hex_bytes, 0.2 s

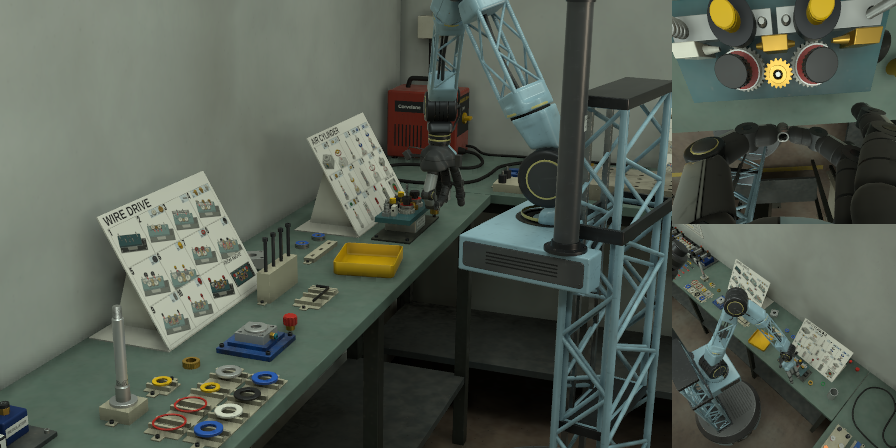R 273 734 2639, 0 100 1, 49 0 87, 10, tips 0 -19 157, 30 96 175, 0 14 159, -30 96 176. Base. Camera 809, 0 28 96, 100 1 0

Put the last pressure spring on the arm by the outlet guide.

87D8435C97FC812874FFF8008008008008008008008008008007D780D800800800
